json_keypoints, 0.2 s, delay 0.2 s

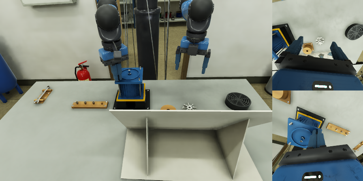R 511 -126 170, 0 0 -100, 51 -86 0, 5. L 459 171 169, 0 0 -100, 34 94 0, 94. Camera 1042 -4 525, -78 -7 -63, -5 100 -6
{"right": {"points": [511.1, -126.3, 290.1, 505.0, -115.2, 170.1, 517.9, -136.8, 170.0]}, "left": {"points": [459.5, 171.4, 289.0, 478.7, 224.9, 168.9, 440.2, 117.6, 169.1]}}

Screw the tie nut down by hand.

{"right": {"points": [510.6, -127.4, 291.7, 500.4, -110.0, 171.7, 521.2, -144.4, 171.7]}, "left": {"points": [459.7, 171.0, 289.1, 478.9, 224.6, 169.0, 440.4, 117.3, 169.1]}}
